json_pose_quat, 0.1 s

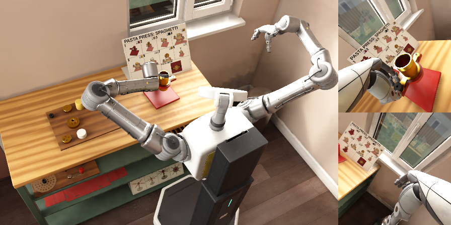R 384 -544 348, 0 0 -100, 100 0 0, 104, tips 9 -10 133, 25 112 135, 7 113 135, -11 113 131. L 557 42 162, 0 0 -100, -86 50 0, 21, tips 15 -30 135, 28 -68 136, 6 -66 134, -11 -46 60. Base. Camera -575 711 1554, 51 -36 -78, -51 -86 6
{"right": {"position": [0.384, -0.544, 0.348], "rotation": [0.001, -0.707, -0.707, 0.000], "gripper": 0.104, "thumb": [0.009, -0.010, 0.133], "index": [0.025, 0.112, 0.135], "middle": [0.007, 0.113, 0.135], "ring": [-0.011, 0.113, 0.131]}, "left": {"position": [0.557, 0.042, 0.162], "rotation": [0.002, 0.499, -0.867, 0.000], "gripper": 0.021, "thumb": [0.015, -0.030, 0.135], "index": [0.028, -0.068, 0.136], "middle": [0.006, -0.066, 0.134], "ring": [-0.011, -0.046, 0.060]}, "base": [0.000, 0.000, 0.000]}

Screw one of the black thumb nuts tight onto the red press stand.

{"right": {"position": [0.384, -0.544, 0.347]}, "left": {"position": [0.557, 0.041, 0.171], "rotation": [0.002, 0.510, -0.860, 0.000], "gripper": 0.030, "thumb": [0.014, -0.025, 0.134], "index": [0.027, -0.075, 0.135], "middle": [0.006, -0.073, 0.134], "ring": [-0.011, -0.045, 0.063]}}
